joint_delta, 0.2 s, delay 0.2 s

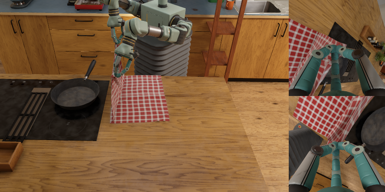R joints 119 0 -90 65 -96 106 -108, 517 107 288, 9 23 -97, 79 -61 -7, 0, tips 0 -3 146, 4 6 146, -8 1 147. L joints 109 35 -87 54 -132 93 12, 738 371 285, 59 12 -80, 74 32 59, 0, tips 0 5 146, 5 -3 148, -4 -8 146. Torso joints 368. Camera 1378 1223 980, -55 -57 -62, -72 69 1

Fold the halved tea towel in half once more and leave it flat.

R534497462402493538385551t500532473i464475461m539481461 L498441520452466423549551t500468475i461523457m534526462
